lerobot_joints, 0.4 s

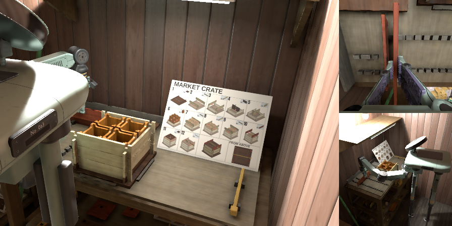R joints -60 107 81 88 73 100 68, 747 129 112, -1 0 -100, -99 15 1, 8. Torso joints 602. Base. Camera -379 -470 663, 90 15 -41, 19 -98 6
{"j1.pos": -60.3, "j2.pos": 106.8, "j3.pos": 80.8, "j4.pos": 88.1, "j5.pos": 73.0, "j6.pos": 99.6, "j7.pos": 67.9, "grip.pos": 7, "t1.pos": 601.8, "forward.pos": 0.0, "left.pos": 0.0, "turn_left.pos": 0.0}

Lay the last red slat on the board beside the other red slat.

{"j1.pos": -60.9, "j2.pos": 104.8, "j3.pos": 82.4, "j4.pos": 90.2, "j5.pos": 74.8, "j6.pos": 97.3, "j7.pos": 67.3, "grip.pos": 0, "t1.pos": 601.8, "forward.pos": -0.2, "left.pos": -0.1, "turn_left.pos": 0.0}
